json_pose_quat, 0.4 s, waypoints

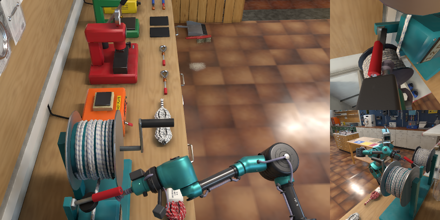R 569 -375 305, 92 17 -34, -28 -31 -91, 40. Camera 454 144 1094, -2 -73 -68, -100 4 -1
{"arm": {"position": [0.569, -0.375, 0.305], "rotation": [0.388, -0.692, 0.439, -0.421], "gripper": 0.040}}

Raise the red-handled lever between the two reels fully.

{"arm": {"position": [0.592, -0.375, 0.346], "rotation": [0.387, -0.692, 0.439, -0.422]}}
